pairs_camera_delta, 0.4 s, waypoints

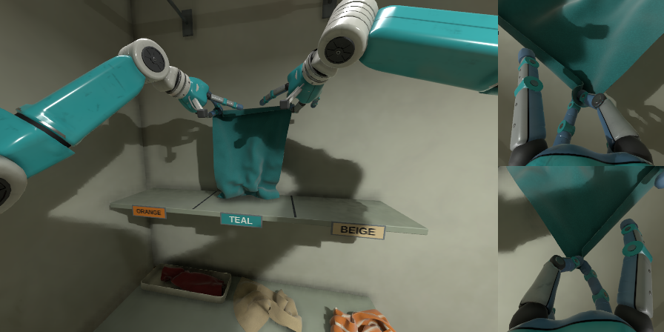R 112 -174 463, -18 13 98, -5 -99 13, 0, tips 0 -4 121, 75 0 122, 0 4 121, -75 0 122. L -93 -168 503, 52 15 84, -14 99 -9, 0, tips 0 2 123, 83 0 119, 0 -5 127, -75 0 122. Base. Head 0 8. Camera 1335, 0 -99 -14

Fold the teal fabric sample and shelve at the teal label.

R: position x=-6 y=+22 z=-18 rotation rx=-0.4 ry=-0.5 rz=+0.0 thumb thumb_x=+0 thumb_y=+24 thumb_z=-20 index index_x=+0 index_y=+0 index_z=+0 middle middle_x=+0 middle_y=-32 middle_z=-31 ring ring_x=+0 ring_y=+0 ring_z=+0 | L: position x=-4 y=+23 z=-17 rotation rx=-0.5 ry=+0.2 rz=+0.1 thumb thumb_x=+0 thumb_y=-30 thumb_z=-26 index index_x=+2 index_y=+0 index_z=-1 middle middle_x=+0 middle_y=+46 middle_z=-45 ring ring_x=+0 ring_y=+0 ring_z=+0 | base forward=+0 left=+0 turn_left=+0.0 | head pan=+0.0 tilt=+0.1
